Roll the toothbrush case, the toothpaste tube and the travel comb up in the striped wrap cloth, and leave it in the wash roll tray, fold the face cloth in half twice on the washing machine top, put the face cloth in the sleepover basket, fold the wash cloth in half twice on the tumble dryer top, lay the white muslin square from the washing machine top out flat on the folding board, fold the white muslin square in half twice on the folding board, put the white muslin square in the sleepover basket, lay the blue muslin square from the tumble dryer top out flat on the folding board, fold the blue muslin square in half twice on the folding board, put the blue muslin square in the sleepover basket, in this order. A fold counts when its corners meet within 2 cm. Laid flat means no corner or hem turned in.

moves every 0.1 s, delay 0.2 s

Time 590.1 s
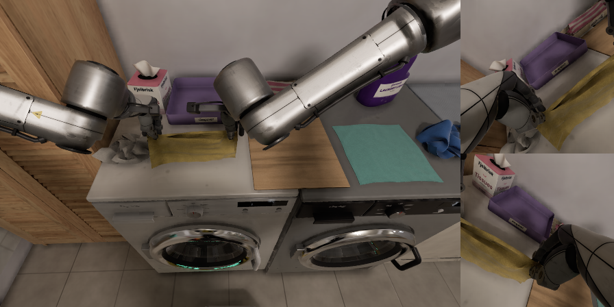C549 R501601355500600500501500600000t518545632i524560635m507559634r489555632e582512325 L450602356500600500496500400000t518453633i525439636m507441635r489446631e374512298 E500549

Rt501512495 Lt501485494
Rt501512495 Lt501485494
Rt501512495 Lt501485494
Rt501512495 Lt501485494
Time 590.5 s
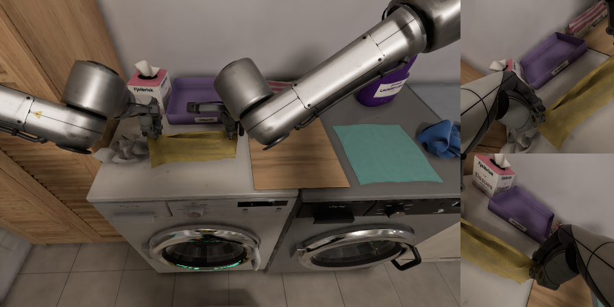C549 R501601355500600500501500600000t518545632i524560635m507559634r489555632e582512325 L450602356500600500496500400000t518453633i525439636m507441635r489446631e374512298 E500549

Rt501512495 Lt501485494
Rt501512495 Lt501485494
Rt501512495 Lt501485494
Rt501512495 Lt501485494
Rt501512495 Lt501485494
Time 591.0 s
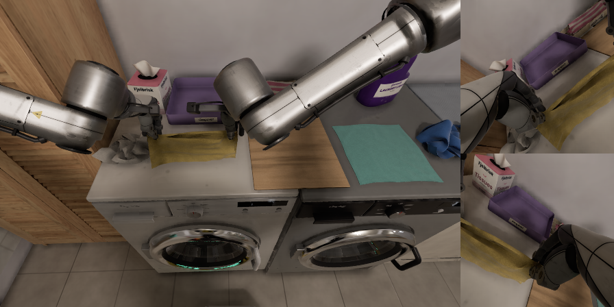C549 R501601355500600500501500600000t518545632i524560635m507559634r489555632e582512325 L450602356500600500496500400000t518453633i525439636m507441635r489446631e374512298 E500549

Rt501512495 Lt501485494
Rt501512495 Lt501485494
Rt501512495 Lt501485494
Rt501512495 L501499498t501485494
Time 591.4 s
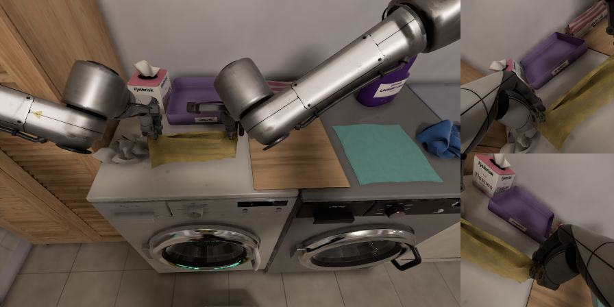C549 R501601355500600500501500600000t518545632i524560635m507559634r489555632e582512325 L450602356500600500496500400000t518453633i525439636m507441635r489446631e374512298 E500549

R501502494500500499500t501512495 L501502494499500500500t501485494
R501506489499500499500t501512495 L501505489t501485494
R501508487498499500500t501512495 L501506487498500500500t501485494
R501508490497499500500t501512495 L501507489497500500500t501485494
R501510497496500500500t501512495 L501509496496500501500t501485494
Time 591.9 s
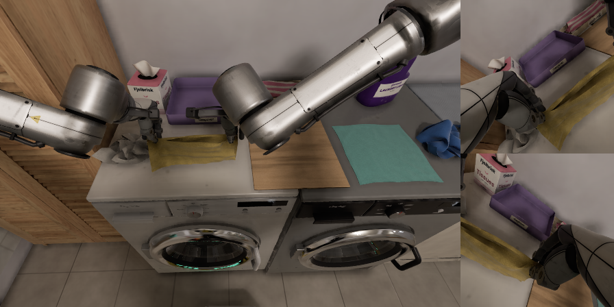C549 R501603352501600499501501600000t518545632i524560635m507559634r489555632e581513325 L450603353500600499496499400000t518453633i525439636m507441635r489446631e374512298 E500549

R501512504495500500500t501512495e497505502 L501511503495500501500t501485494
R501511509494500500500t501512495 L500511508494500500500t501485494
R501510510494500500500t501513495 L500510510494500500500t501485494
R501509511495500500500t501513495 L501508511495500500500t501485494
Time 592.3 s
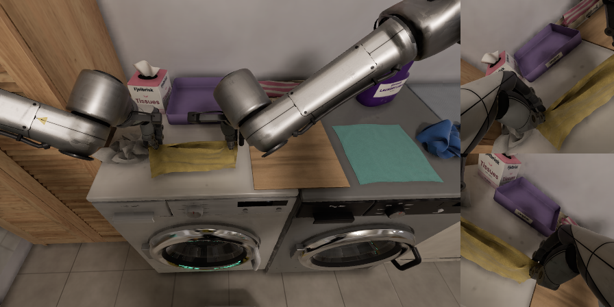C549 R501607352501600492500508600000t518545632i524560635m507559634r489555632e581515326 L450607352500600492496492400000t518453633i525439636m507441635r489446631e375513300 E500549

R502508512495500500500t501512495 L501507512495500500500t501485494
R501508512495500500500t501513495 L501507512495500500500t501485494
R501508512495500501500t501513495 L501508512495500501500t501485494e513498512
R501508512495500501500t501513495 L500508512495500501500t501485494e515498513
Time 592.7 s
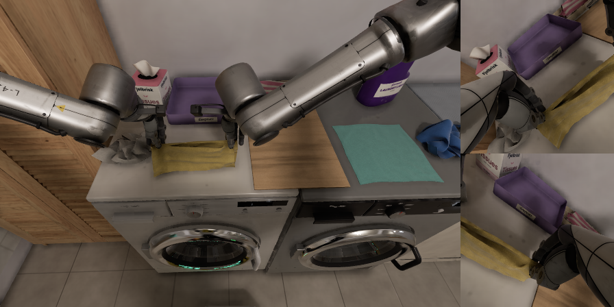C549 R501612357501599484500516599000t518545632i524560635m507559634r489555632e581517327 L450611357500599483496483401000t518453633i525439636m507441635r489446631e378513303 E500549

R501508512494500500500t501513495 L501508512494500500500t501485493e514498512
R501508512494500500500t501513495 L501508512494500500500t501485493
R500508512494500500500t501513495 L501508512494500501500t501485494
R501508512494500500500t501513495 L501508512494500501500t501484494
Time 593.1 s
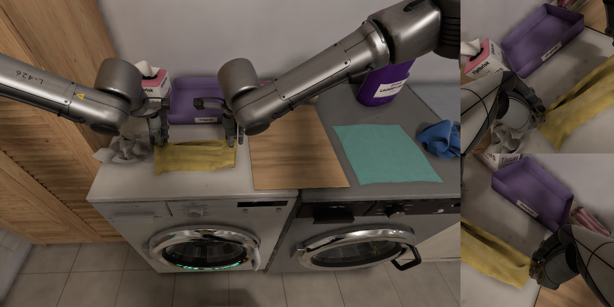C549 R501616362501597475500525597000t518545632i524560635m507559634r489555632e579520328 L450616362500597474496474403000t518453633i525439636m507441635r489446631e384513308 E500549

R501508511494500500500t501513495 L501507511494500500500t501484494
R501504507496500500500t501513495 L501504506t501484493
Rt501513495 Lt501484493m499506497r500501500
R501498498t501513495 Lt501484493
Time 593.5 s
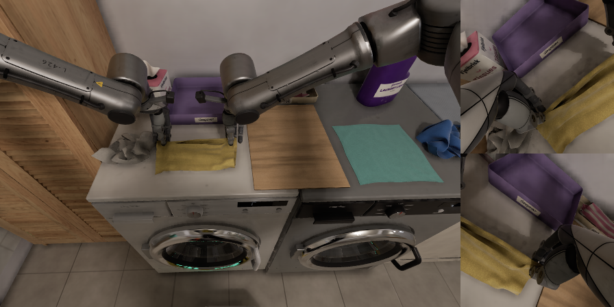C549 R501619367501594466500534594000t518545632i524560635m507559634r489555632e577523329 L450619367499594466496466406000t518453633i525439636m507441635r489446631e390513312 E500549

Rt501513495 Lt501484493
Rt501513495 Lt501484493
Rt501513495 Lt501484493
R501500500t501513495 L500500500t501484493
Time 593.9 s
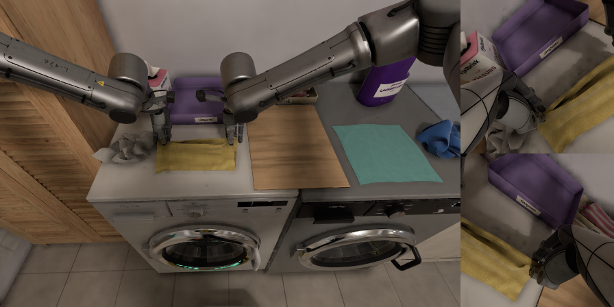C549 R501619367501594466500534594000t518545632i524560635m507559634r489555632e577523330 L450619367499594466496466406000t518453633i525439636m506441635r489447631e390513313 E500549

R501500500t501513495 L500500500t501484493
Rt501513495 Lt501484493
Rt501513495 Lt501484493
Rt501513495 Lt501484493
Rt501513495 L500499499t501484493
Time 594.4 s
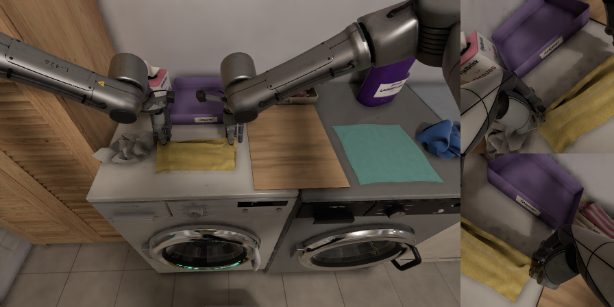C549 R501620367501594466500534594000t518545632i524560635m507559634r489555632e576523330 L450620367499594466496466406000t518453633i525439636m506441635r489447631e390513313 E500549

R501502501t501513495 L500501501499500501500t501484493
R501506506498500501500t501513495 L501505506497500501500t501484493
R501509510496501501500t501513495 L502509510495500500500t501484493
R501510512495501501500t501513495 L502510512495500500500t501484493
R500509511495500500500t501513495 L501509512495500501500t501484493
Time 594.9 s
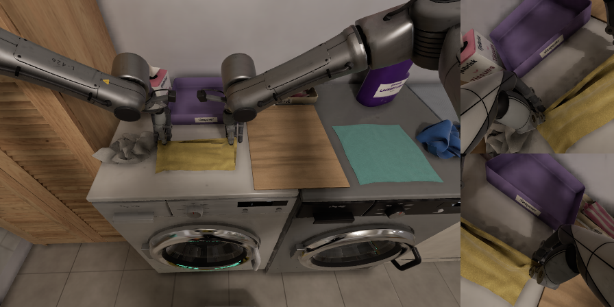C549 R501621369500593464500536593000t518545632i524560635m507559634r489555632e576525330 L450621369499593463497463407000t518453633i525439636m506441635r489447631e392514314 E500549

R500508510496500500500t501513495 L501508511496500501500t501484493
R500508510497500500500t501513495e490511503 L501508511496500501500t501484493
R501508511497500500500t501513495e489511503 L501507511497500500500t501484494e515510511
R501508512497500500500t501513495e487513504 L501507512497500500500t501484493
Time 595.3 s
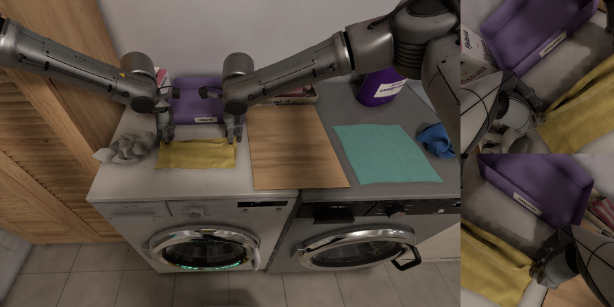C549 R501625374500590457501543590000t518545632i524560635m507559634r489555632e573529331 L450626374498590456497456410000t518453633i525439636m506442635r489447631e397517318 E500549

R501507513497500500500t501513495 L500507513497500501500t501484493
R500505510498500500500t501513495 L501505510498500501500t501484493
R501502504t501513495m499495498 Lt501484493
Rt501513495 L501499499t501484493
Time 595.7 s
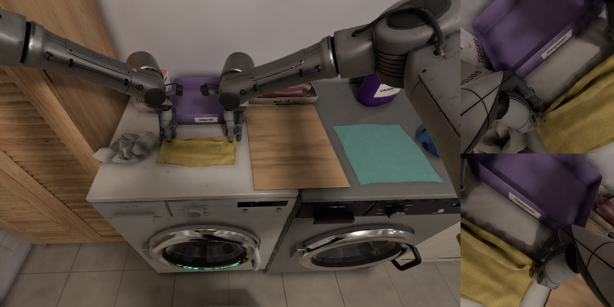C549 R501629379500588453501547588000t518545632i524560635m507559634r489555632e569534332 L450629380498587451497451413000t518453633i525439636m506442635r489447631e402521322 E500549

Rt501513495 Lt501484493
Rt501513495 Lt501484493
Rt501513495 Lt501484493
Rt501513494 Lt501484493
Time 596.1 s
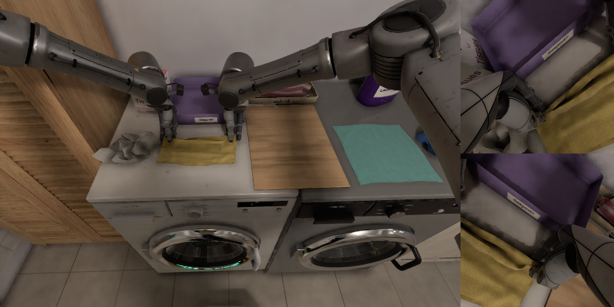C549 R501629380500588453501547588000t518545632i524560635m506559634r489555632e568535333 L450629380498587452497451413000t518453633i525439636m506442635r489447631e403522323 E500549

Rt501513495 Lt501485494
Rt500508497i499493498m500498499r500502500 L500499499501500499500t500490496i499510496m500503498r500497500
R501500499502500500500t499499500i500499499m500502500r500506500 L500499499503500499500t500499499i499505498m501500499r500494500
R501500499504500500500t498490502i501506501m500508501r500508499 L500499499504500500500t498509501i500498499m501495500r500489500
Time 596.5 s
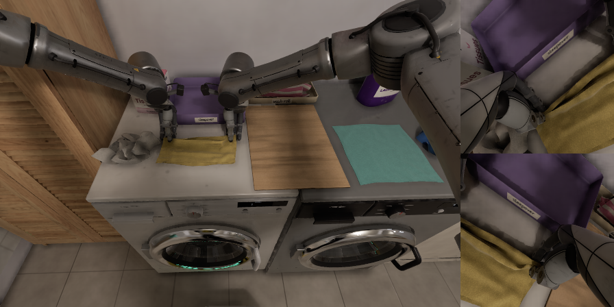C549 R501629380500588453501547588000t518545632i524560635m506559634r489555632e568535332 L450629380498587452497452413000t518453633i525439636m506442635r489447631e403522323 E500549

R501498499505500500500t499492502i501503501m500504501r500506500 L500498498505500500500t499506501i500499500m500498500r500494500
R501497498506500500500t498491502i500506501m500505501r500507500 L500497498507500500500t498509501i500495500m500495500r500494500
R501496498508500500500t499497501i500502500m500501500r500503500 L500495498508500500500t499504500i500497500m500498500r500498500
R501491499510500501500t499495500i500505500m500504500r500505500 L501491500510500499500t499505500i500495500m500495500r500495500
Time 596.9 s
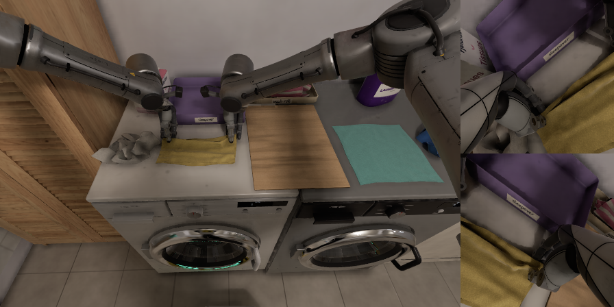C549 R501629380500591458501542591011t516538634i525564636m506565636r489563631e569534332 L450629380499590457497457410005t517460634i525438635m506438635r489438631e401521322 E500549

R501486500513500501500t500500499i500500499m501500500r500501500 L501486501513500499500t500501500i500498500m500498500r500498500
R501482498514500500500t500497500i500503500m500503500r500503500 L501481498514500499500t499504500i500496500m500495500r500495500
R500479494514500500500t500499500i500501500m500501500r500501500e507486496 L500479493515500499500t500502500i500498500m500498500r500498500e481496487
R501477490514500500500t499495500i500505500m500505500r500504500e508486496 L500478489515500499500t499505500i500495500m500495500r500495500
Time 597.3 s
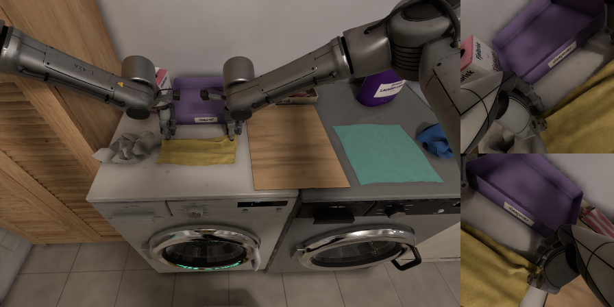C549 R501625381500596473501527596017t516534634i525567635m507567636r489568631e572530331 L450625381499596473496473404015t516465634i525434635m507434635r489433631e397519319 E500549

R500478487514500500500t499493500i500507500m500507500r500507500e509488496 L501479487514500499500t499507500i500493500m500493500r500493500
R501486491509500500500 L501486490508500500500t499507500i500493500
R501495496
L501500500500500500500
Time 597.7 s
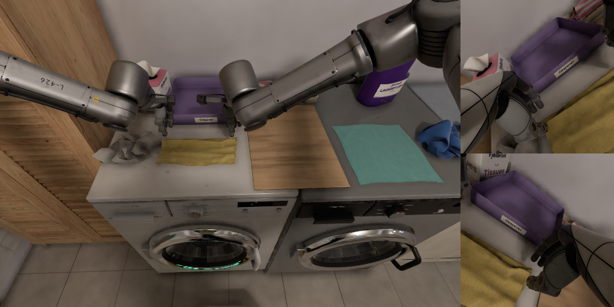C549 R501617378500600493501507600030t515528634i525574635m506573636r489574631e577524330 L450617379500600493496493400028t515471634i525427635m507427635r489426631e387518312 E500549

Lm500499500
hold
L500498498
hold
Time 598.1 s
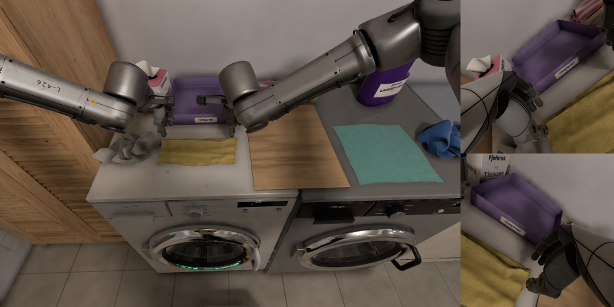C549 R501617378500600494501506600033t515526634i525576635m506575636r489576631e577523329 L450617378500600494496494400034t515474634i525424635m507425635r489424631e386518311 E500549

R501499498 L501498498
R501499498 L501498498
hold
hold
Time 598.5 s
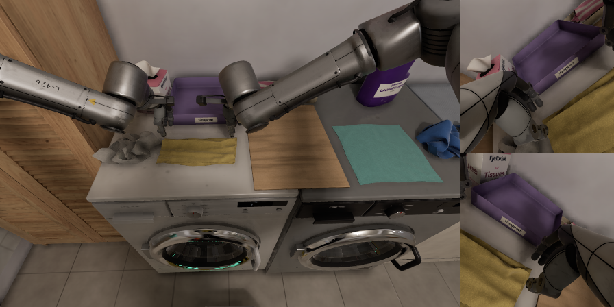C549 R501616378500600494501506600033t515526634i525576635m506575636r489576631e577523329 L450616378500600494496494400034t515474634i525424635m507424635r489424631e386518311 E500549

R508496495501497500500t500499500i500501500m500501500r500501500 L501498497501507500500t500501500r500499500
R515493492501494500500 L502498494501514499500i500499500m500499500r500498500
R519492490501493501500t500498500i500501500m500502500r500502500 L503499493501517499500
R519492490501493501500t500499500m500501500r500501500 L503499493501517500500t500502500i500498500m500498500
R519493490501493500500t500498500i500501500m500501500r500501500 L503500494501517500500r500499500
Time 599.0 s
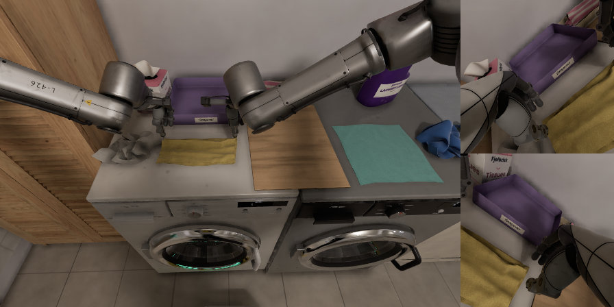C549 R504615376501600495496505600035t514525634i525576635m506576636r489577631e581522328 L450616377500600494486494401035t514475634i525424635m507424635r489423631e384518309 E500549

R519493490501493500500m500501500r500501500 L503500494501517499500r500499500
R519492490500494500500i500502500e520493490 L503500494501517499500
R519492490500494500500t500499500m500501500r500501500e520492489 L503499493501517499500t500501500i500499500m500499500r500499500
R518494491501493500500i500501500e518495490 L504499494501517499500
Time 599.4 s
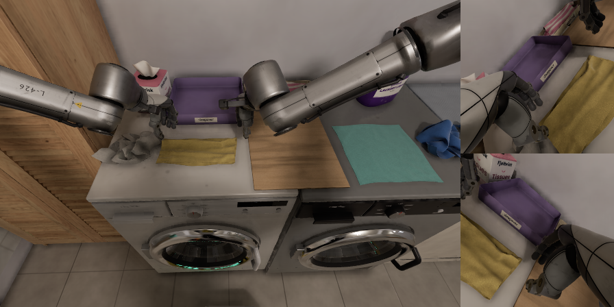C549 R511612372501600497486503599038t514524634i525577635m506578636r489578631e592520324 L451616375499600496462496408038t514476634i525422635m507422635r489422631e381518307 E500549

R516497491501492500500e520498490 L505500494501517499500
R515498492500492500500 L507501495501517499500
R515498493500492500500 L507503494500516499500
R514497493500492501500 L508503495500517499500
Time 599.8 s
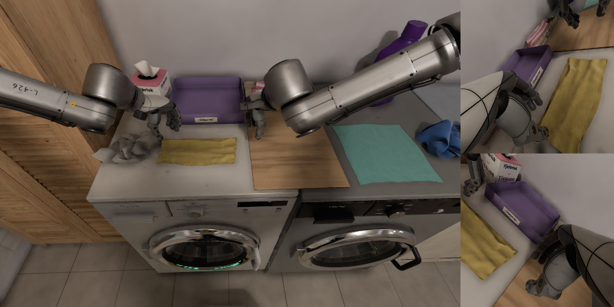C549 R519610369501600498476502597039t514523634i525579635m506578636r489579631e601518320 L453616373499600498440498420040t514477634i525421635m507421635r489421631e381516307 E500549

R514497493500492501500 L508502495500517500500
R515497493500492501500 L508502494500517500500
R515497493501492500500 L508502495501517499500t500501500i500499500m500499500r500499500
R514497493501492500500 L508503495500517499500
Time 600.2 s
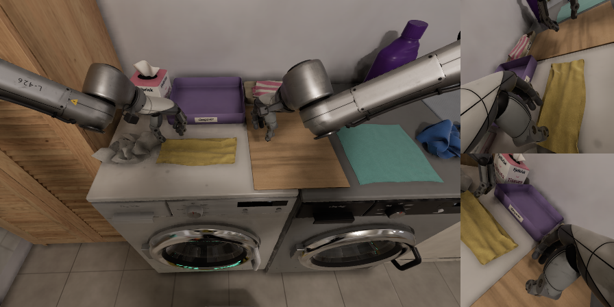C549 R524609366501600499465502593040t514523634i525579635m506578636r489579631e608517315 L456618371500600499422499438040t514477634i525421635m507421635r489421631e386511309 E500549

R514498493500492500500 L507503494500517500500
R514498493500492501500 L507502494500517500500e521496511
R513497493501493501500 L507502494500515499500
R508498495 L504502496500509499500
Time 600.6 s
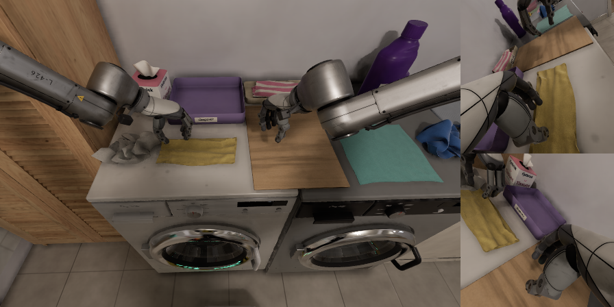C549 R530608364501600500454501589040t514523634i525579635m506578636r489579631e615517309 L459619369500600499409500460041t514478634i525420635m507420635r489420631e395507313 E500549

L502500498500504500500
hold
hold
hold
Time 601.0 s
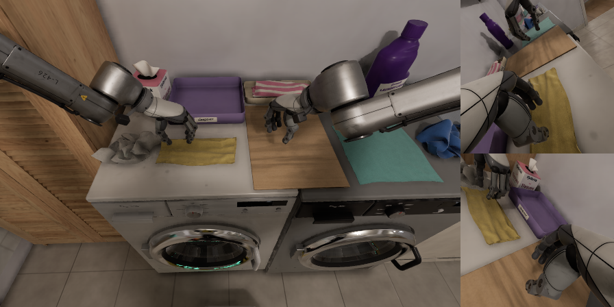C549 R534608362500600501448499585040t514523634i525579635m506578636r489579631e619516306 L461620368501600500403501474041t514478634i525420635m507420635r489420631e398507315 E500549

hold
R500499499500499500500 L500500499
hold
hold
hold
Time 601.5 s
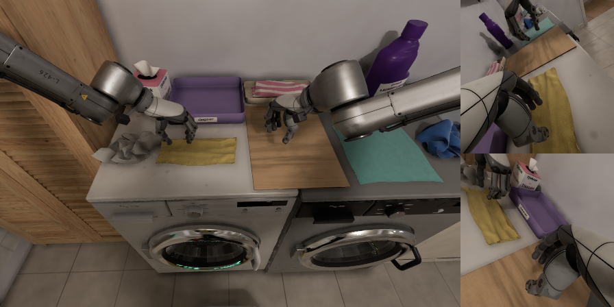C549 R534608362500600500447500585040t514523634i525579635m506578636r489579631e619516306 L461620368501600500403501474041t514478634i525420635m507420635r489420631e399506315 E500549

R503500496500497500500 L508503498500505499500t500501500
R506501492500494500500 L516506497500510499500i500499500m500499500r500499500
R508502490500492500500 L519508497500512499500e513514513
R508502490500492500500 L519508497501512499500e510517512
R507502490500492500500 L518508497501511499500e509518511
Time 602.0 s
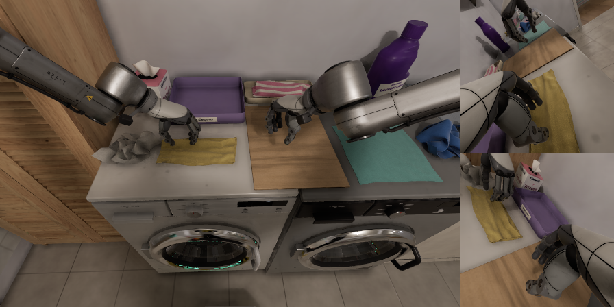C549 R535608361500600500444500583040t514523634i525579635m506578636r489579631e621516305 L464621368502600499402501481042t514478634i525420635m507420635r489420631e402508318 E500549

R507502490500492500500 L516510497500510499500e509519511
R507502490500492499500 L512513498500507500500e505522510
R507502491500492499500 L507515499e500522507
R504501494 L503510499500501499500
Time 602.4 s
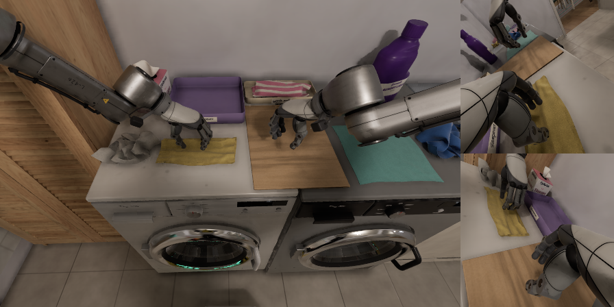C549 R538609357500600501434499575040t514523634i525579635m506578636r489579631e624515301 L472625367502600500400502497043t514479634i525419635m507419635r489419631e405514322 E500549

hold
hold
hold
hold
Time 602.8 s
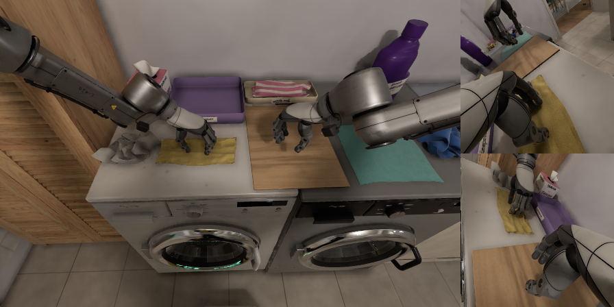C549 R540610355500600501429500571040t514523634i525579635m506578636r489579631e625514299 L474630367503600499400503500043t514479634i525419635m507419635r489419631e405520323 E500549

L499499499
hold
L499500499
hold
L499499499
hold
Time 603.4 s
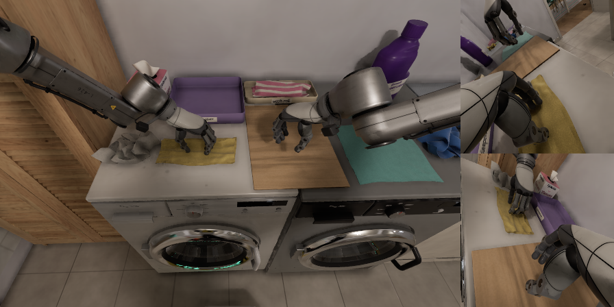C549 R540610355501600501429500571040t514523634i525579635m506578636r489579631e625514299 L474630367503600499400503500043t514479634i525419635m507419635r489419631e404520323 E500549

L500500499
L500502499
L500504499
L500504499
L499504499
L499503499
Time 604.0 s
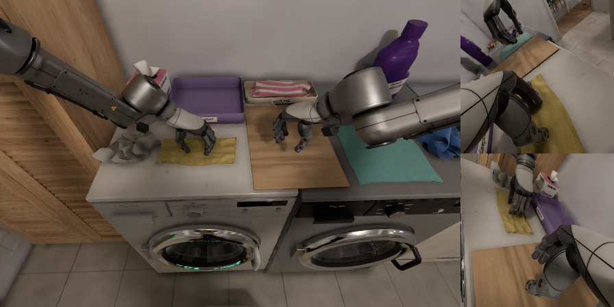C549 R540610355501600501429500571040t514523634i525579635m506578636r489579631e625514299 L474631367503600499400503500043t514479634i525419635m507419635r489419631e404521324 E500549

hold
L500503499500500500500
hold
hold
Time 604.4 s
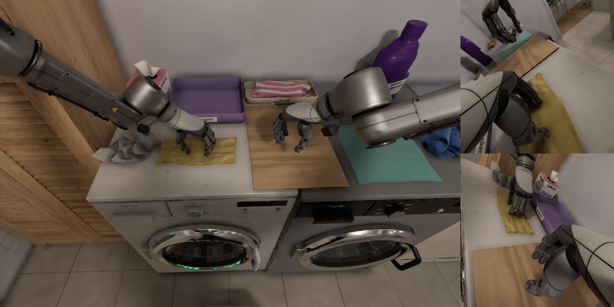C549 R540610355501600501429500571040t514523634i525579635m506578636r489579631e625514300 L474631367503600500400503500043t514478634i525419635m507419635r489419631e404522324 E500549

Lt500500501
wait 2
Lt500499500r500502500
Lt500493499i500504500m500502500r500506500
L500502499t501486497i499507499m500504499r500505500
L501502498t502479495i499511498m500506499
